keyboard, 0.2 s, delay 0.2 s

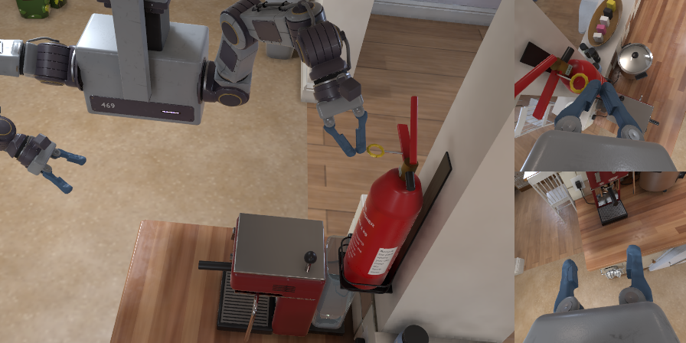R -344 942 796, 83 54 -12, -14 1 -99, 72. L 213 614 608, 40 68 -61, -90 43 -12, 0. Base. Camera 2200, 6 75 66, 100 -8 0

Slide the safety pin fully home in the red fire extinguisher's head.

L> d5 s1
